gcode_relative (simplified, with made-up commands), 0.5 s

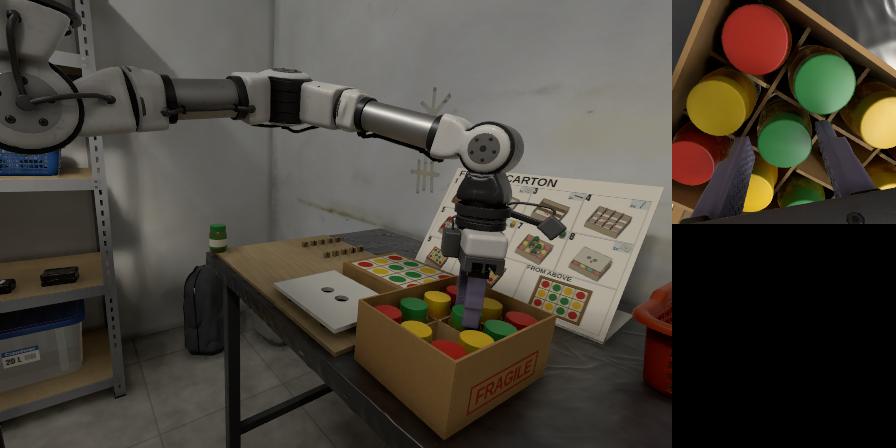R 722 -300 87, 0 0 -100, -73 -68 0, 50. Base. Camera 300 -546 302, 58 79 -22, 81 -58 6

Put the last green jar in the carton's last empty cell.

G91 G1 X0.0 Y0.0 Z8.7 A0.0 B0.0 C0.0 S45.8
